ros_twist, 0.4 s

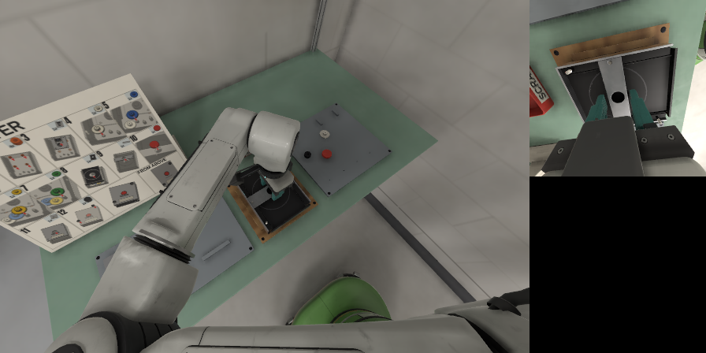R 650 30 51, 0 0 -100, -100 1 0, 43. Base. Head -34 64. Camera 493 160 543, 36 -25 -90, -57 -82 0

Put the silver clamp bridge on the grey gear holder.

twist: {linear: {x: 0.000, y: 0.001, z: -0.019}, angular: {x: 0.00, y: 0.00, z: 0.00}}
gripper: {position: 0.053}
cmd_vel: {linear: {x: 0.000, y: 0.000}, angular: {z: 0.000}}
head: {pan: 0.00, tilt: 0.00}
